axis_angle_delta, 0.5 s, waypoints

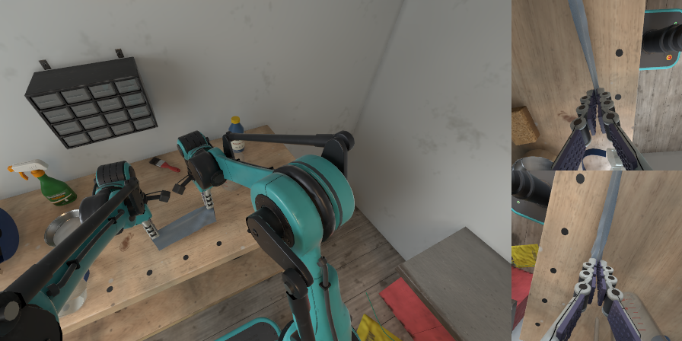R 528 -79 122, -4 0 -100, 98 17 -4, 2. L 495 111 122, -3 -1 -100, -99 -17 3, 2. Camera 42 -34 786, 62 -29 -73, -42 -91 0

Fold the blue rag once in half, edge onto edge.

right position: 7.1 1.2 -4.0; rotation: -0.16 0.99 0.00 15.6; gripper: 0.0
left position: 7.1 1.2 -4.0; rotation: -0.17 0.99 0.00 15.7; gripper: 0.1
